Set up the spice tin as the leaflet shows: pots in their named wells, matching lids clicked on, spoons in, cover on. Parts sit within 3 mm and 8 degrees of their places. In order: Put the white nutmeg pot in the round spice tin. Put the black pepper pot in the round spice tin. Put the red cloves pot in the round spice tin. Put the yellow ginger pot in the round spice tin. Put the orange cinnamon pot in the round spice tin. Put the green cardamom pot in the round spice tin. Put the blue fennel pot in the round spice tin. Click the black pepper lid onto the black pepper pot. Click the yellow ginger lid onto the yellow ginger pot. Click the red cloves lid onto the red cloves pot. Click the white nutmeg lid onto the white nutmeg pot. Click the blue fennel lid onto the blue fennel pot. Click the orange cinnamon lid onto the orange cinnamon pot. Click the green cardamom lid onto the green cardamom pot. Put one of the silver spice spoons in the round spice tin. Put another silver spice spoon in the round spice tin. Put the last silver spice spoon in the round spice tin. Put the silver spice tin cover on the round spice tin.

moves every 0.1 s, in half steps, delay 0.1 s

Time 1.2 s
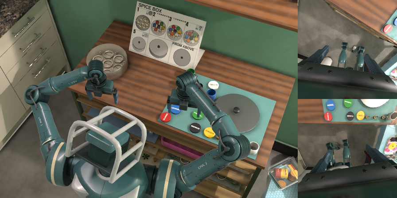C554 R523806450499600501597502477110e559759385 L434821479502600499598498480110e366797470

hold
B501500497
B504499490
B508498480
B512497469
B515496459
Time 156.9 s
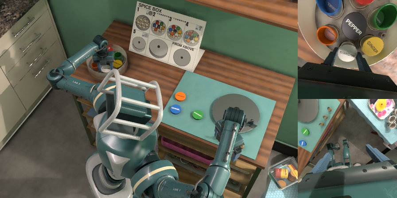C554 R561806410500600502542502409110e532758341 L422875571502600499600498503057e375822514

hold
L500508500500500500515
L500508500500500500507
hold
hold
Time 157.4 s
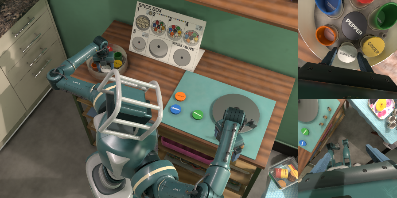C554 R561806410500600502542502409110e532759341 L422876571501600499600499503064e375822513

hold
hold
L502490500
L502478500
L500464500
L504456500e502498506
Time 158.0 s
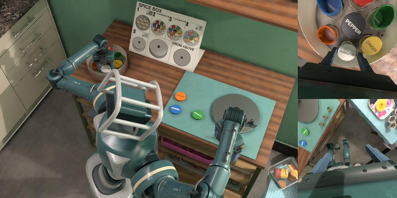C554 R561806410500600502542502409110e532758341 L422873571502600500600498503064e375822514

L530458494500492500500e509500517
L559468490500482500504e518500533
L583480486500476500500
L595490484498474500500
L601492479498472500500
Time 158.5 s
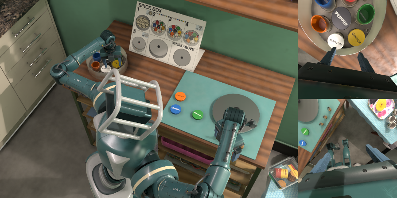C554 R561806410500600502542502409110e532758341 L436864569502600500599499516068e378821520

L601494477500472498500e546496559
L600496473500472498500e552498559
L598498469500470500500e556496558
L596502462500470500500
L593506454500472498500
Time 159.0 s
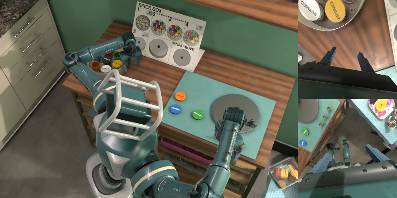C554 R561806410500600502542502409110e532759341 L463863562501600500591499542068e391819536

L589508446500474498500
L584512440500474500500
L580512437500474500500
L576512433500474498504
L573512427500476498500
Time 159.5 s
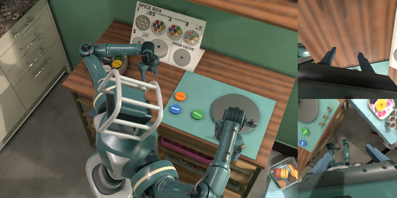C554 R561806410500600502542502409110e532759341 L486866546501600501578499563068e410816549

L569512421500478500497
L567512419500478500500
Re500500500 L565512419500476498500e595494518
L563512422500476498500e597492512
L561512424500478498500
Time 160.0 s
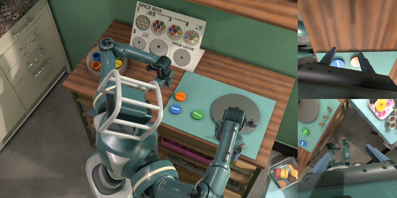C554 R561806410500600502542502409110e532759341 L505869525502600501563498578069e434816556

L557512428498480500500
L552512436498482500500
L539518449500486498500
L528524464500490498500
L515524481
